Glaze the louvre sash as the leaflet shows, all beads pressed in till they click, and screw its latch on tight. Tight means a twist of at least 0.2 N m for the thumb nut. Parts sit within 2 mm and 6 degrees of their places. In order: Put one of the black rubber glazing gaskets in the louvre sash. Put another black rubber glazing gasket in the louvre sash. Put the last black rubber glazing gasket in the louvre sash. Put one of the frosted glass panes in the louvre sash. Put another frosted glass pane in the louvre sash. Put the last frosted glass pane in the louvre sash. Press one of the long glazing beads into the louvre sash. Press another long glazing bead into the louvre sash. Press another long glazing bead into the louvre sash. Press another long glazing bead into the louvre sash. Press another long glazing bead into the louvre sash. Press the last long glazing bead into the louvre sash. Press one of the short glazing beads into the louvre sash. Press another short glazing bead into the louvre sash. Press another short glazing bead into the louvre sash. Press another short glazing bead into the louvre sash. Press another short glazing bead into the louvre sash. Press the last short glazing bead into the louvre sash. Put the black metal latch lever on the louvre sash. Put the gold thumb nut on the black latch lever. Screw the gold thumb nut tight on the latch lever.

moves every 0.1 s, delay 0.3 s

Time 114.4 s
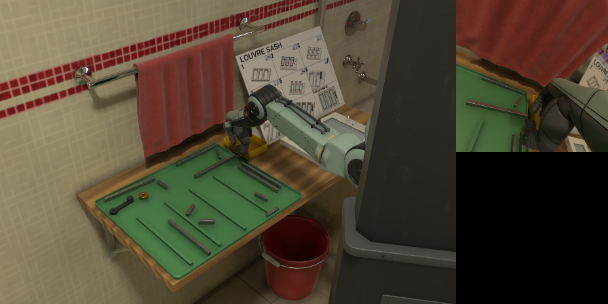C534 R505697547496599509461490592006t522537629i524572631m508552589r487549579e574642447

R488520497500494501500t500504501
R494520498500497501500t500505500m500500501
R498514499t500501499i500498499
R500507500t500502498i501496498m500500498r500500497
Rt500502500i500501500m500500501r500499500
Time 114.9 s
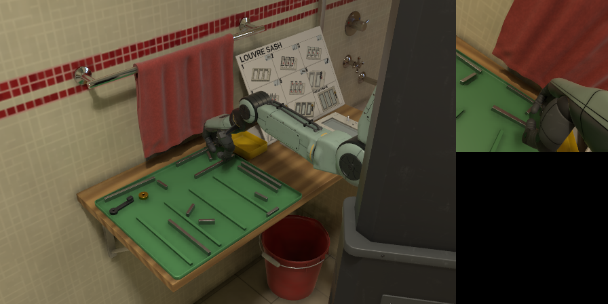C534 R492702544493599510440488579005t522538629i524571631m508553589r487549580e571641450

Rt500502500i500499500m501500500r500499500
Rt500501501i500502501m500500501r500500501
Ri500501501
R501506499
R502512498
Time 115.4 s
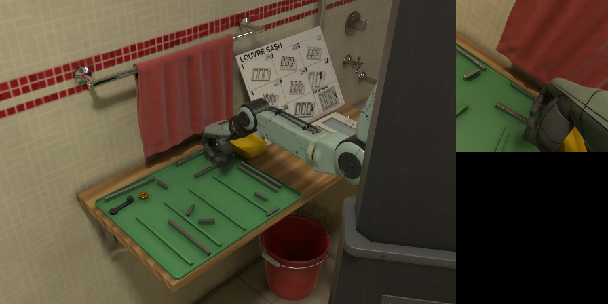C534 R491706544492599510439487578000t523542628i524569630m508552589r487548579e570641451

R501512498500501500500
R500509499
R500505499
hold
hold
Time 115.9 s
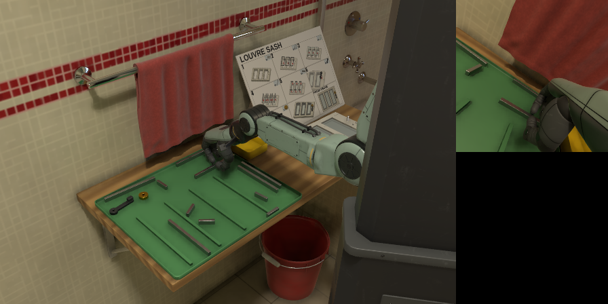C534 R492710543492599510439488579000t523542629i525571631m508553589r487548579e570641450

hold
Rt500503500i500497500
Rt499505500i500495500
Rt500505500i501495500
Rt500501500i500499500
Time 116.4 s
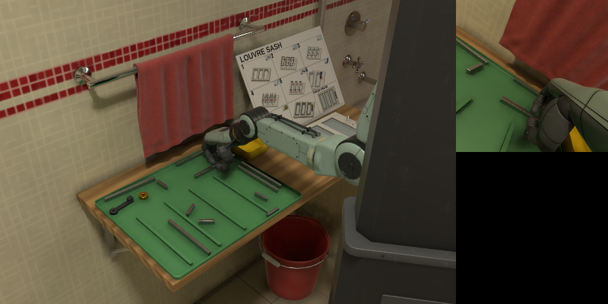C534 R492711543492599510440487579000t523542629i525571631m508553589r487548579e570641450

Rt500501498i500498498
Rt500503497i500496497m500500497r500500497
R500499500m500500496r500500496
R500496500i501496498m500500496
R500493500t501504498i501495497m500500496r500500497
